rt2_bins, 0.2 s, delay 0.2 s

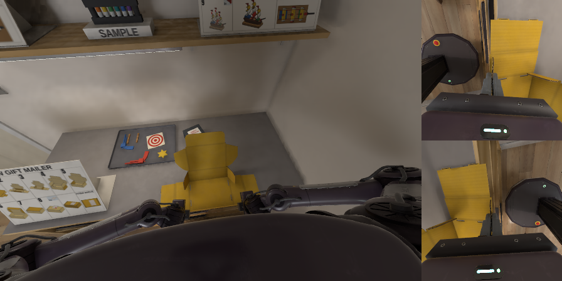R 242 -189 856, 24 -1 -97, -97 1 -24, 2. L 252 105 857, 23 0 -97, 96 -14 23, 2. Base. Head -9 54. Camera 124 -11 1587, 57 -9 -81, -15 -99 0

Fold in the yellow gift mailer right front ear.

0 128 128 128 128 128 128 255 132 126 129 134 129 102 255 128 128 128 128 128
